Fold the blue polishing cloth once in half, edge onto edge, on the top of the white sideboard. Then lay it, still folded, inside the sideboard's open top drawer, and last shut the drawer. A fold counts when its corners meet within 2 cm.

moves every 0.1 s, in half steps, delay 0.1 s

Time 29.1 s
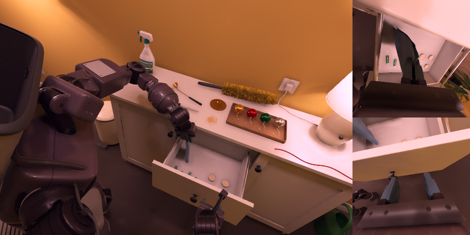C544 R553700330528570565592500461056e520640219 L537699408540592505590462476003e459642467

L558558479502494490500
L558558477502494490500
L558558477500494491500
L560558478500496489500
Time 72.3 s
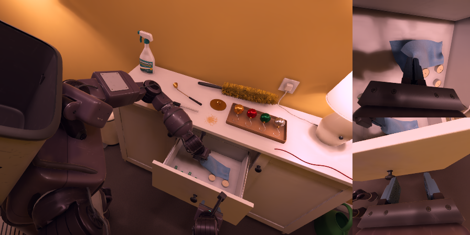C544 R553705330527570566592500461056e519650218 L560724402553583514574462444002e477656453

L506486499499506478500
hold
hold
hold
hold
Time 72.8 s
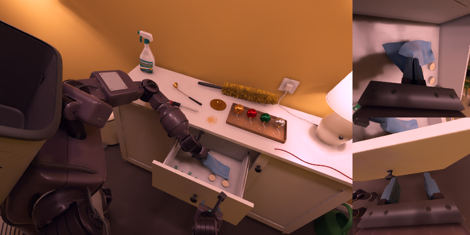C544 R553705330527570566592500461056e519650218 L561722402561578512568455443002e475657455

L495508498
L488518497
L485522496
L488522497499500503500
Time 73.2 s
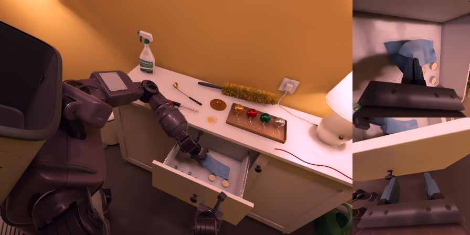C544 R553705330527570566592501461056e519650218 L559725402561578512568455443002e474658455

L490520498500498511500
L491520500499494518500
L491520500496492521500
L491520500497492523500
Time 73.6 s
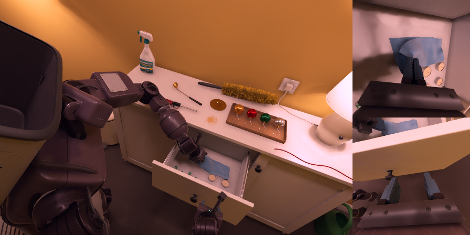C544 R553705330527570566592500461056e519650218 L556730402550586513576464446002e476659453

L495512498
hold
hold
hold
L502510504504494514500
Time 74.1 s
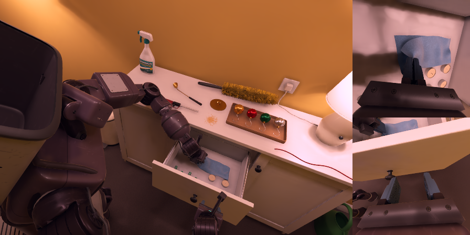C544 R553705330527570566592500461056e519650218 L556731401546588513578467447002e477659452

L501520506509488526500
L500520504512488527500
L498518505511488526500
L498518505510490522500
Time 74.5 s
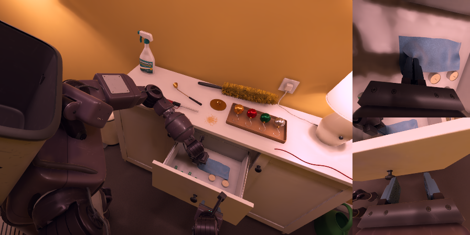C544 R553705330527570566592501461056e519650218 L556735403530593522586484452002e482659444

L501518502508494518518
L501510502504496509500
L499502503
hold
